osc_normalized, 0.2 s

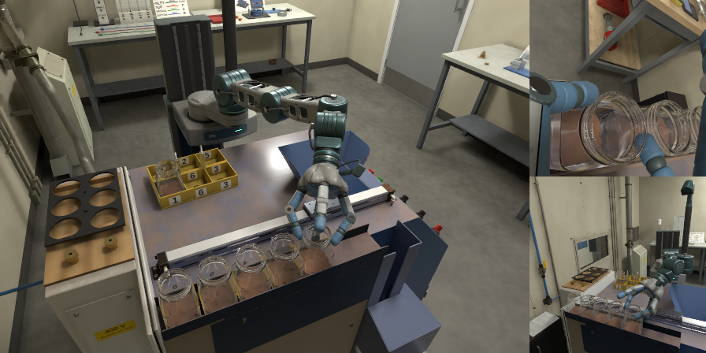R 906 -6 142, 68 -49 -55, -59 -81 0, 55, tips 0 -37 157, 101 0 154, 0 38 157, -110 0 150. Base. Camera 1311 -326 696, -71 34 -62, 42 91 1

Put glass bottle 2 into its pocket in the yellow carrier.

[-0.018, 0.014, 0.110, 0.000, 0.000, 0.000, 0.49, 0.000, 0.000, 0.000, -0.018, 0.000, 0.011, 0.000, 0.000, 0.000, 0.000, 0.000, 0.000, 0.000, 0.000, 0.000]
